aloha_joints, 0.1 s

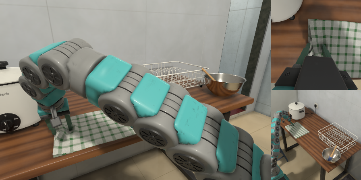R joints -12 12 -16 6 9 32 42, 608 367 19, 42 -7 -90, -6 -100 5, 42. Torso joints 182. Camera 61 345 341, 84 -42 -34, -45 -89 -1
[-0.212, 0.205, -0.286, 0.109, 0.149, 0.557, 0.730, 0.53, 0.182]

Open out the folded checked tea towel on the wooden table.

[-0.206, 0.223, -0.280, 0.073, 0.127, 0.592, 0.729, 0.53, 0.182]
